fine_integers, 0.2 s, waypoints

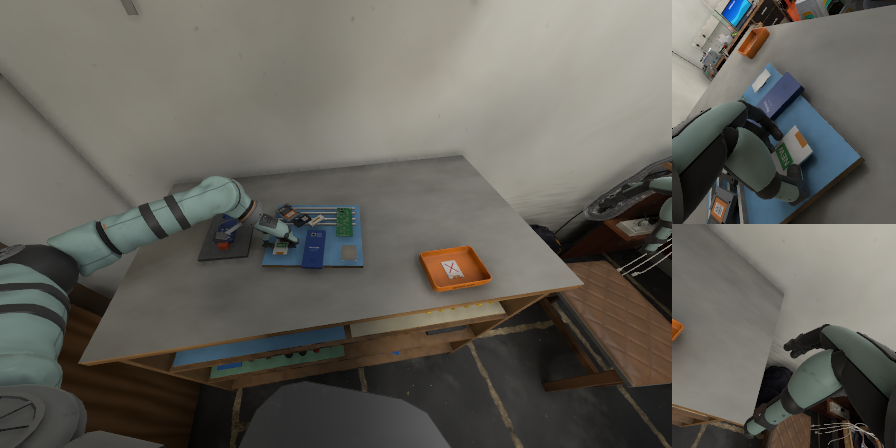R 460 -429 217, 0 0 -100, 100 0 0, 81, tips 13 -10 103, 18 89 104, 3 90 105. L 467 216 16, 0 0 -100, -12 99 0, 21, tips 14 -15 91, 14 -61 91, 5 -37 61. Base. Head 8 41. Camera 145 12 509, 65 11 -75, 15 -99 -2
45998,-42885,21733,22193,22198,53,8060,1261,-1034,10330,1783,8898,10428,339,8962,10528,46747,21560,1603,1952,-31313,-25,2144,1360,-1482,9058,1412,-6075,9098,500,-3697,6097,0,0,0,1481,7181

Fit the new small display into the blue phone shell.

45997,-42864,21743,22186,22193,41,8060,1258,-1031,10331,1785,8896,10429,337,8960,10529,46744,21589,1867,1952,-31312,-20,592,1361,-1878,8959,1389,-5685,9026,499,-3694,5816,1,-8,-3,1474,7180
